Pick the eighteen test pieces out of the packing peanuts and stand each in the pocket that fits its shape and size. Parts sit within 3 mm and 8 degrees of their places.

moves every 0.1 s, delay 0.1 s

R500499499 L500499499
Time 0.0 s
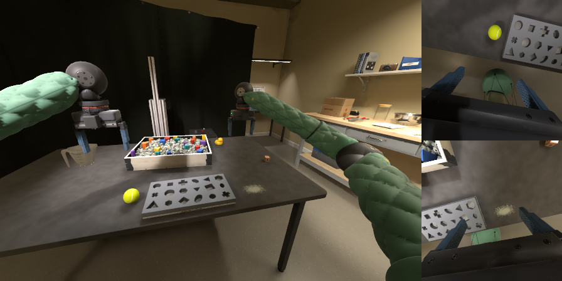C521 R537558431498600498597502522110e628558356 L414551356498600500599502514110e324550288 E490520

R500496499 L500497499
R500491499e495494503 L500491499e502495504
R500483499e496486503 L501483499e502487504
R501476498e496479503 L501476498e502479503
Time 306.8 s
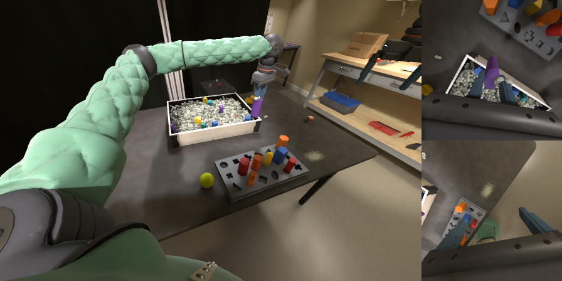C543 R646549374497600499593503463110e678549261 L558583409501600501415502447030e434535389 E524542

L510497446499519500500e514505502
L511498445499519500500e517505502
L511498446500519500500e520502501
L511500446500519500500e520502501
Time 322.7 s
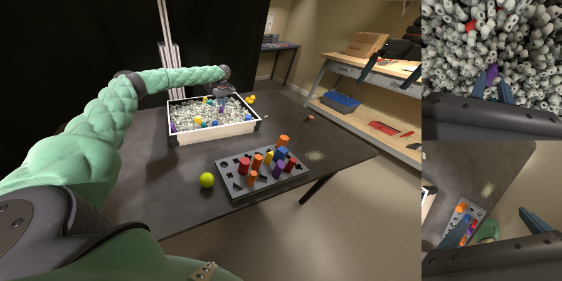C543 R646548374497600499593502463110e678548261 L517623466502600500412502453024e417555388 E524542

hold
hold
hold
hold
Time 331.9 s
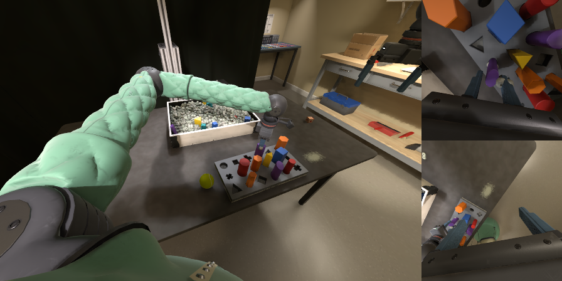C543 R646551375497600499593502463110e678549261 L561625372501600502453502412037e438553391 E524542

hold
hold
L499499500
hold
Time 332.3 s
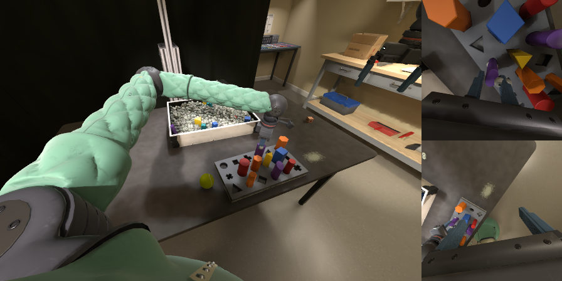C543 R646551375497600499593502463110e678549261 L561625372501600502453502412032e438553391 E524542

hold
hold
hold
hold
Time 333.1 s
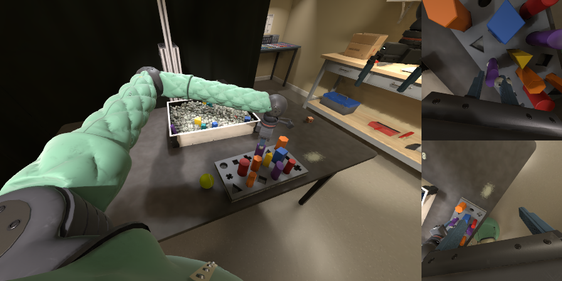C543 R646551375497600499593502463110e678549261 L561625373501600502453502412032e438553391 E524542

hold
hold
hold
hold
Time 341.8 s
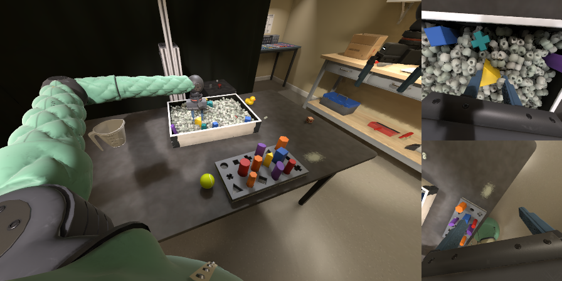C543 R647551375497600499593502463110e679549261 L480625432502600500400502495040e370554368 E524542

hold
hold
hold
hold
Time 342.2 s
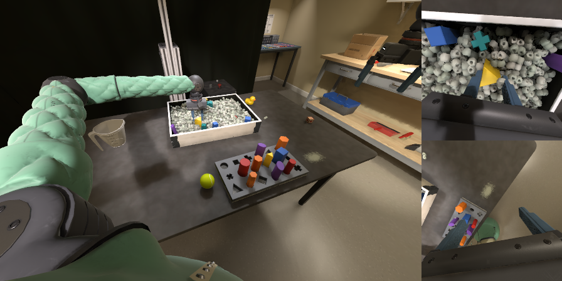C543 R647551375497600499593502463110e679549261 L480625432502600500400502495040e370554368 E524542

L500490499
L500480499
L500469498
L500463497
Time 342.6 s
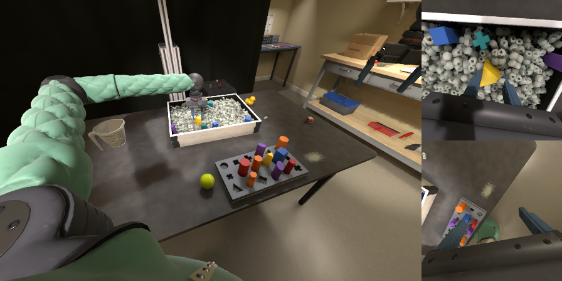C543 R647551375497600499593502463110e679549261 L480622432502600500400502495040e370553368 E524542

L501456498e507486504
L502453498e507484504
L502448497e509485505
L503446492500499500500e508484504
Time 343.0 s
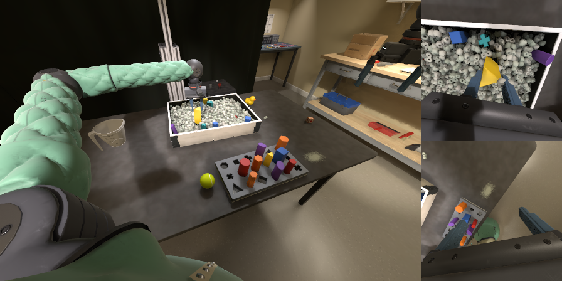C543 R647550375497600499593502463110e679549261 L480605431502600500400502495040e369548367 E524542

L509458479500497500500
L516471465500495500500
L520489454499493501500
L521500449499490500500
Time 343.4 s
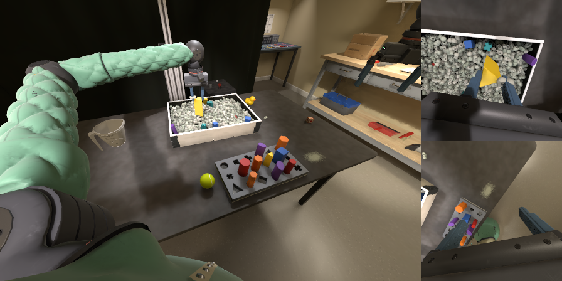C543 R647550375497600499593502463110e679549261 L483588423502600501400502491040e370542367 E524542

L523507447500488500500e509500506
L524508446500486500500e510498507
L524508446499486500500
L524509445499486500500
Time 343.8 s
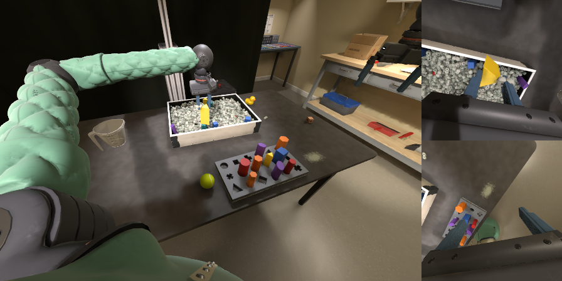C543 R647550375497600499593502463110e679549261 L492590402501600501403502475040e371541368 E524542

L524509446500486500500
L524508448500486500500e520498513
L524508448499486500500
L524507448499486500500
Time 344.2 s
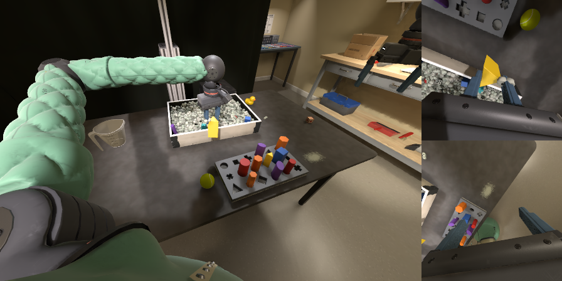C543 R647551375497600499593502463110e679549261 L502595380501600501410502456040e377541372 E524542

L523507448500486499500
L522507448500486499500
L521508449499487500500e537497516
L522509448499488500500
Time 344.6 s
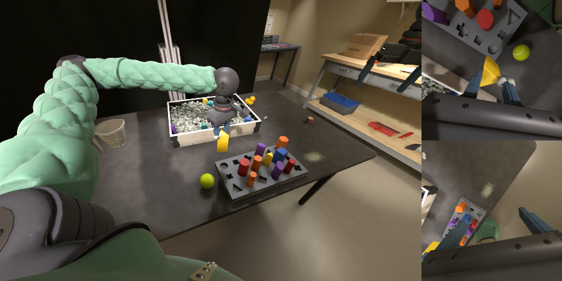C543 R647551375497600499593502463110e679549261 L511598359501600502421502438040e387540377 E524542

L522511448500491500500
L521514448500493500500
L519517453500496500500
L517519458499498499500
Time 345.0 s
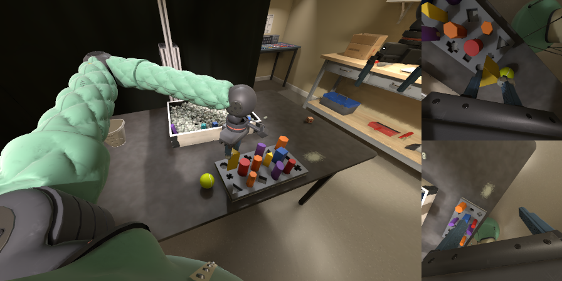C543 R647550375497600499593502463110e678549261 L520603337501600502431502428040e405539384 E524542

L511521469499499499500e533511508
L505522482e519513505
L501520492
L498518497500500500500
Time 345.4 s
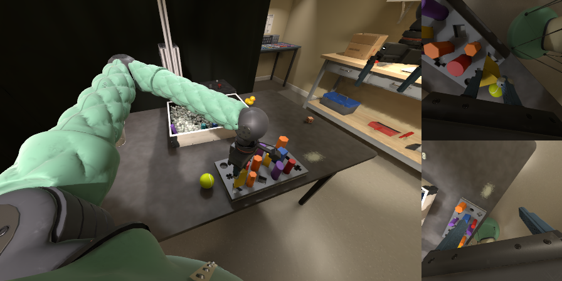C543 R646551375497600499593503463110e678549261 L525612324501600501432502426040e419543388 E524542

L498510500
hold
hold
hold
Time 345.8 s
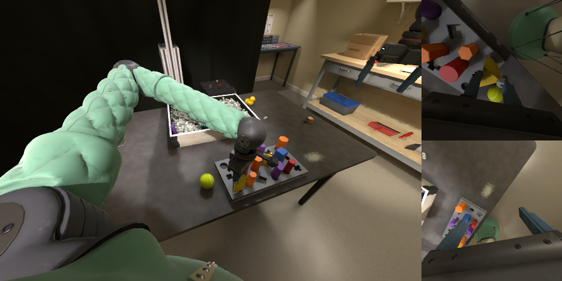C543 R647551375497600499593502463110e678550261 L525618324501600501432501426040e421547389 E524542

hold
hold
L498499500
L497499501
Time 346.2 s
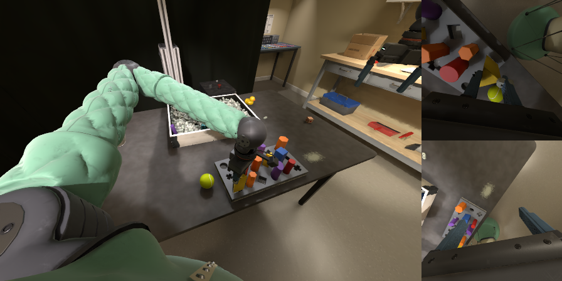C543 R647551375497600499593502463110e678550261 L525618324501600501432501426040e421547389 E524542

hold
hold
hold
hold
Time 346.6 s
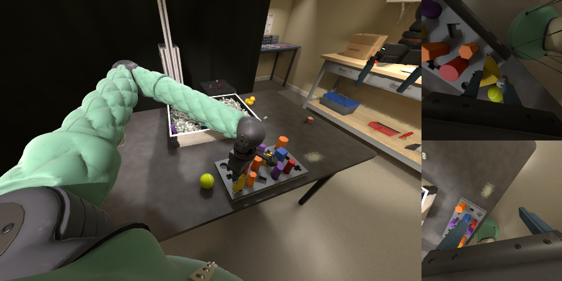C543 R647551375497600499593502463110e678550261 L524618324501600501432501426040e420547388 E524542

hold
hold
hold
hold
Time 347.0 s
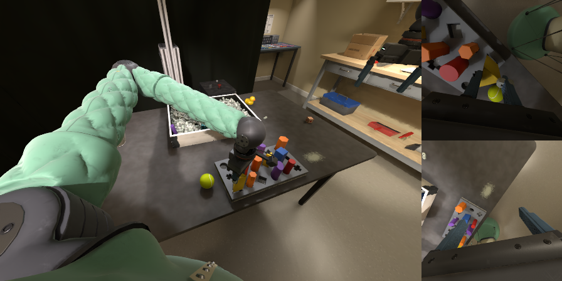C543 R647551375497600499593502463110e678550261 L524618324501600501432501426040e420547389 E524542

hold
hold
hold
hold
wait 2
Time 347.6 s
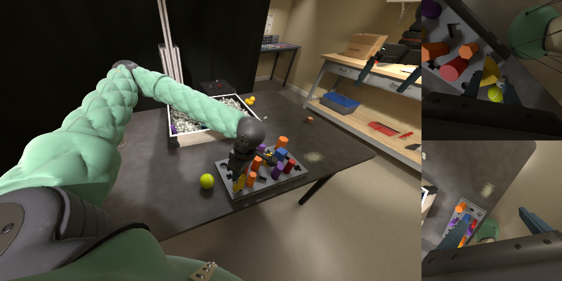C543 R647551375497600499593502463110e678550261 L524618324501600501432501426040e420547389 E524542

hold
hold
hold
hold
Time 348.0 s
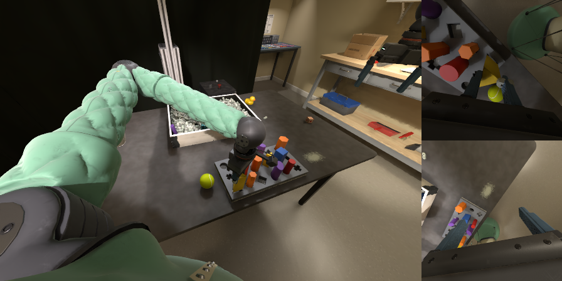C543 R647551375497600499593502463110e678550261 L524618324501600501432501426040e420547389 E524542

hold
hold
hold
hold
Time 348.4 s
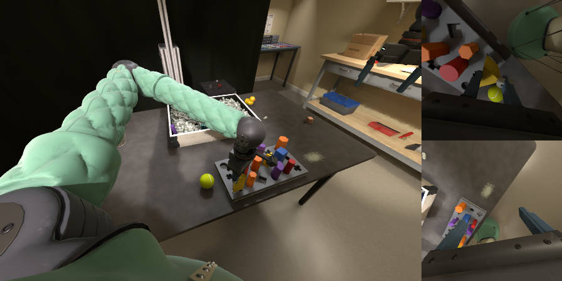C543 R647551375497600499593502463110e678550261 L524618324501600501432501426040e420547389 E524542

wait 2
L499500499
L499501499
L499502498501500500500
L499503499
